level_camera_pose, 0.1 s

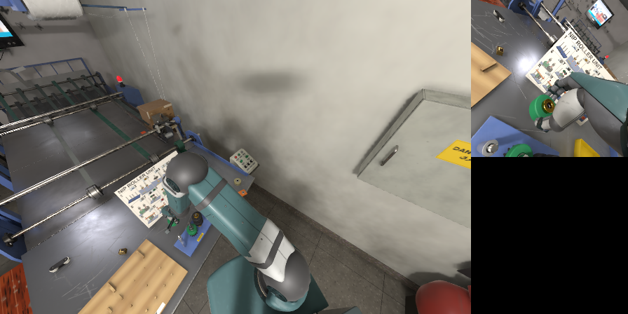R -335 819 376, -1 100 0, -83 -1 55, 48, tips 16 15 124, 24 78 125, 6 78 125. Base. Camera 993, 0 69 72, 100 0 0
R416705344499600500417499555048t500500500i500500500m500500500 B500500500

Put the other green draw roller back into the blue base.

R428696343500600500419500558033t501520496i499491498m500488497
